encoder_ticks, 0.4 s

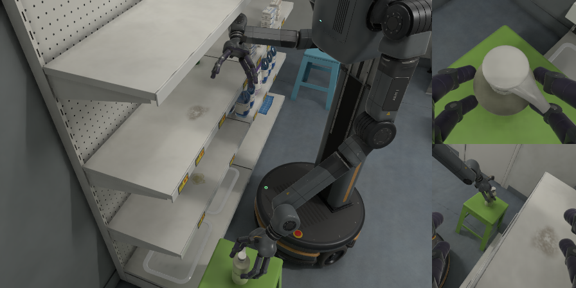R joints -35 2 33 125 -100 91 162, 386 -219 1012, 40 77 -50, 90 -24 35, 151, tips 22 -87 176, 22 87 176, -22 87 176, -22 -87 176. L joints 1 10 -14 52 -4 -12 111, 599 334 550, 63 0 -77, 1 -100 0, 72, tips 22 46 176, 22 -45 176, -22 -45 176, -22 45 176. Torso joints 769. Camera 933 890 1780, -28 -68 -68, -92 39 -1
1651,2070,2425,3474,908,3081,3889,151,22,-87,176,22,87,176,-22,87,176,-22,-87,176,2057,2167,1892,2634,2004,1912,3313,72,22,46,176,22,-45,176,-22,-45,176,-22,45,176,769

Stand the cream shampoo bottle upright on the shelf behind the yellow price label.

1651,2070,2425,3473,909,3081,3889,151,22,-87,176,22,87,176,-22,87,176,-22,-87,176,2072,2155,1903,2608,1994,1914,3310,57,22,37,176,22,-37,176,-22,-37,176,-22,37,176,769
